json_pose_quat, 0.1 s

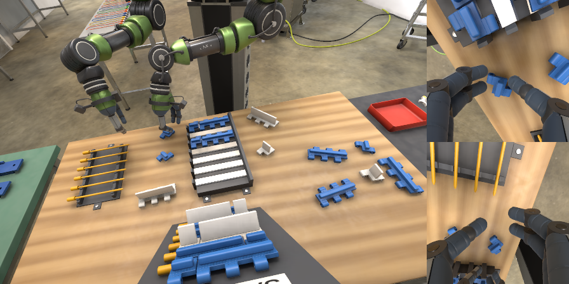R 457 -183 122, -6 -7 -100, -68 -73 9, 27, tips 0 -22 145, 12 21 146, -12 21 146. L 364 -42 73, -9 0 -100, 100 0 -9, 25, tips 0 22 145, 12 -21 146, -12 -21 147. Base. Camera 778 328 576, -57 -29 -77, -35 93 -10
{"right": {"position": [0.457, -0.183, 0.122], "rotation": [0.042, 0.930, -0.364, -0.015], "gripper": 0.027, "thumb": [0.000, -0.022, 0.145], "index": [0.012, 0.021, 0.146], "middle": [-0.012, 0.021, 0.146]}, "left": {"position": [0.364, -0.042, 0.073], "rotation": [0.030, -0.706, -0.706, 0.033], "gripper": 0.025, "thumb": [0.000, 0.022, 0.145], "index": [0.012, -0.021, 0.146], "middle": [-0.012, -0.021, 0.147]}, "base": [0.000, 0.000, 0.000]}

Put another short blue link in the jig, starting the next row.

{"right": {"position": [0.458, -0.183, 0.122], "gripper": 0.026}, "left": {"position": [0.367, -0.078, 0.052], "rotation": [0.034, -0.748, -0.662, 0.030], "gripper": 0.026}}
